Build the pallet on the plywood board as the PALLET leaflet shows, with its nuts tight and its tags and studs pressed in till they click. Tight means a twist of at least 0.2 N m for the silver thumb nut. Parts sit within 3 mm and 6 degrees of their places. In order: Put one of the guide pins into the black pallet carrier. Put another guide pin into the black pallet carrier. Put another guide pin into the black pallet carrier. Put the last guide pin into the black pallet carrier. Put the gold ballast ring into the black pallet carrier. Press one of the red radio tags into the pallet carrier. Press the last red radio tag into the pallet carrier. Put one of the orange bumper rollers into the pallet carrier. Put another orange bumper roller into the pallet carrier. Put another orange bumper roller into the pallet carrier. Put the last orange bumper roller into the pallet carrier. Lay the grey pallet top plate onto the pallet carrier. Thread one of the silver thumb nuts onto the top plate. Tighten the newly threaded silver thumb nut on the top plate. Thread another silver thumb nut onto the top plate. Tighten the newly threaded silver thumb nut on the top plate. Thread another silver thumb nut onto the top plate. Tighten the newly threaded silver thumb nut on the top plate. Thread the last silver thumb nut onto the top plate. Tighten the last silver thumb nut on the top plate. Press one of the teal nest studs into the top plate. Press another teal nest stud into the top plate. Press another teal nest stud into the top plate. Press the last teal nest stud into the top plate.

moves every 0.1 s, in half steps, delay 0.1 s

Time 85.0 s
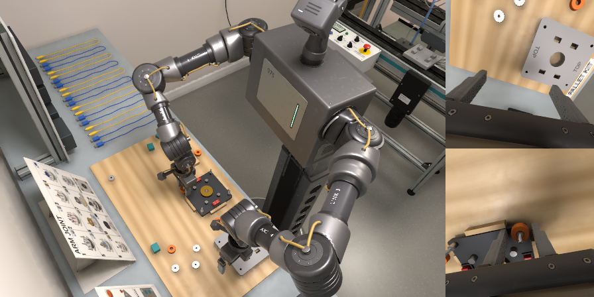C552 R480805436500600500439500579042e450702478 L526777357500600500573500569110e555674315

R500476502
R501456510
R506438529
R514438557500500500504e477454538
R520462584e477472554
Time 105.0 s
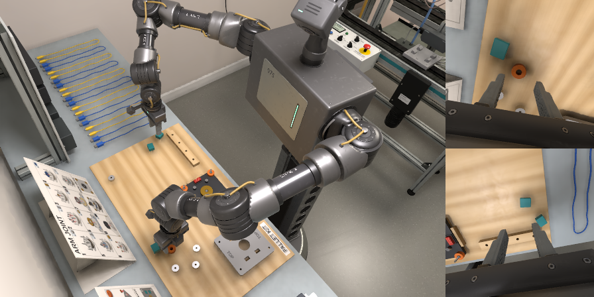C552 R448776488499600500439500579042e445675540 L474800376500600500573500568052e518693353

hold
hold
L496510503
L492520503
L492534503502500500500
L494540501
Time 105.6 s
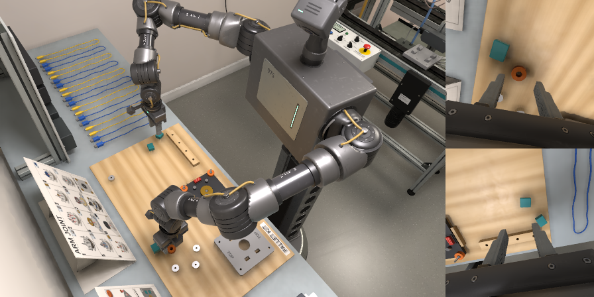C552 R448776488499600500439500579042e445675540 L473802376500600500573500569052e517696355

L500538500
L500528498
L502516500
L500506500
hold
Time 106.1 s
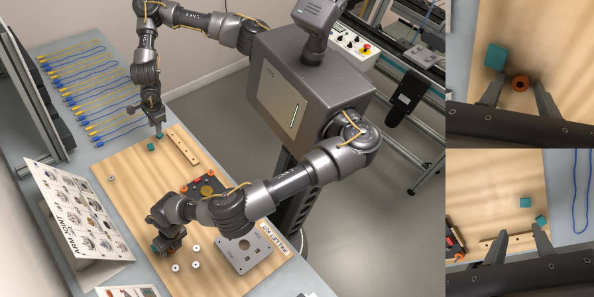C552 R448776488499600500439500579042e445675540 L473810376500600501573500569052e517701358

L500500500500500500460
L500500500500500500460
L500498500500500500460
L502498500500500500465
hold
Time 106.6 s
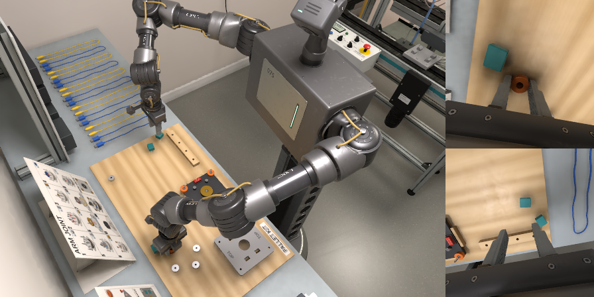C552 R448776488499600500439500579042e445675540 L473810376500600501573500568029e517701358

L500500500
hold
hold
hold
L502480500
L502454502
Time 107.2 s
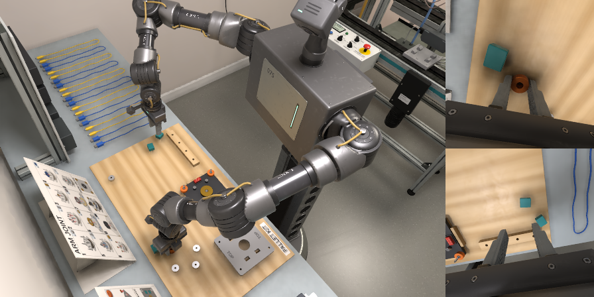C552 R448776488499600500439500579042e445675540 L473809376500600501573500569029e517701357

L505424509e497438476
L517410522498504500500
L537426549500508500500
L555456575500512498500
L566482593500514498500
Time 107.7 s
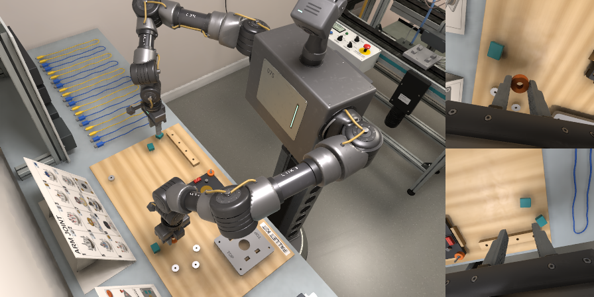C552 R448776488499600500439500579042e445675540 L478792383499600500575500566029e518687352

L571494597500516498500e487498524
L571500597500516498500e483504535
L568502593500516500500e482510541
L556512579502512500500e484516541
L542522554502508500500e489522534
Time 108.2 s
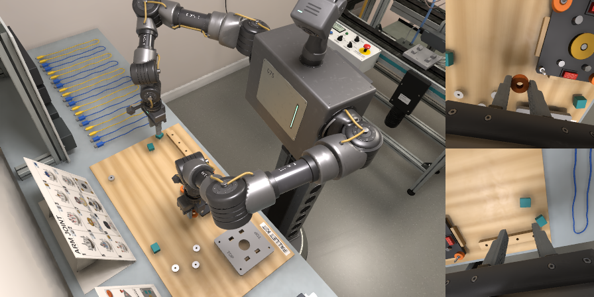C552 R448776488499600500439500579042e445675540 L495791407499600500583501555029e513689361

L522522529e495524521
L507514509500502500500
L500506500
hold
hold
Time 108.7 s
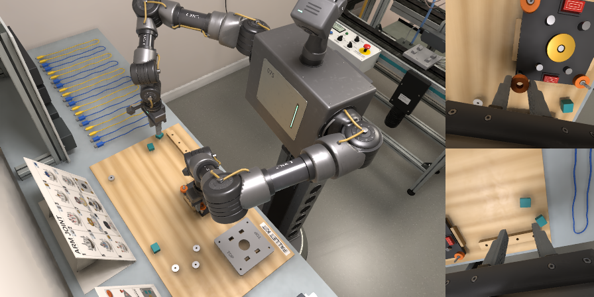C552 R448776488499600500439500579042e445675540 L499795412500600500585500553029e513692363

hold
hold
L500502498
L500506498
L500510498
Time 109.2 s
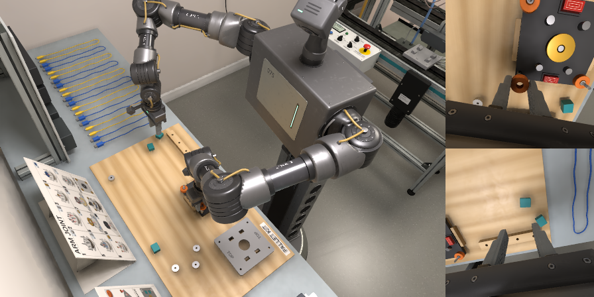C552 R448776488499600500439500579042e445675540 L499795412500600500585500553029e513693363

L500510500
L500512500
L500512500
L500512500
L500512500
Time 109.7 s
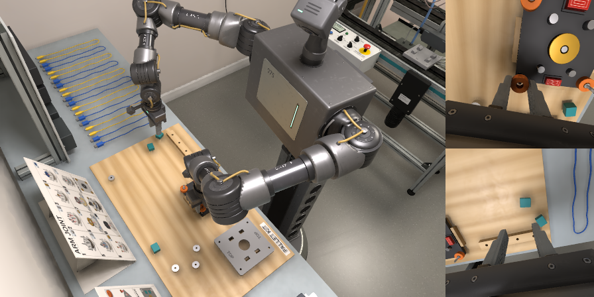C552 R448776488499600500439500579042e445675540 L498798412500600500585500553029e513695364

L502512500
L502512500
L500512500
L500512500
L500510500
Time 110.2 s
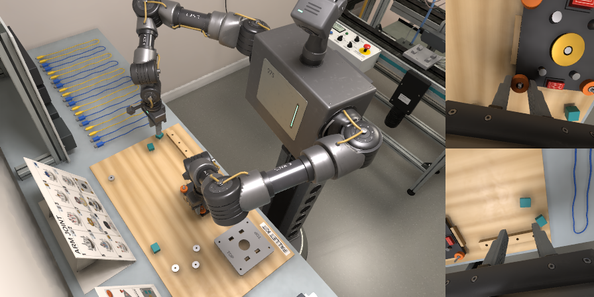C552 R448776488499600500439500579042e445675540 L498801412500600500585500553029e514698364

L500512500
L500512500
L502512500
L500510500
L500508500
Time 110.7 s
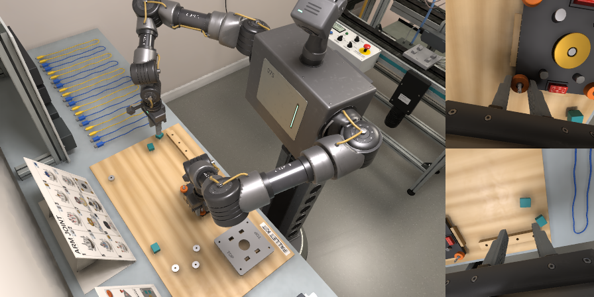C552 R448776488499600500439500579042e445675540 L499804412500600500585500553029e514700365

hold
hold
L500500500500500500514
L500500500500500500513
hold
hold
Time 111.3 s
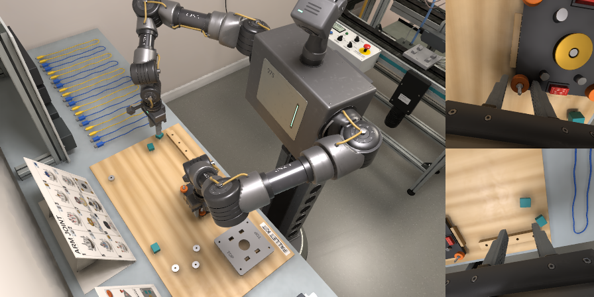C552 R448776488499600500439500579042e445675540 L498805412500600500585500553042e514700365

hold
L502486500
L502468498500500500504
L510446486e499456478
L522432471500498498512e504440461
L541448446500496498500
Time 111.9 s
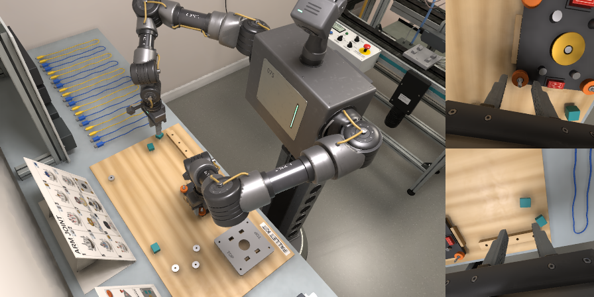C552 R448776488499600500439500579042e445675540 L500797411500600500585500553052e514692360

L558476427500494500508
L568494413500492500500
L568500411500492500508
L568500413500494498500e560492412
L567500418500494498507e563492420
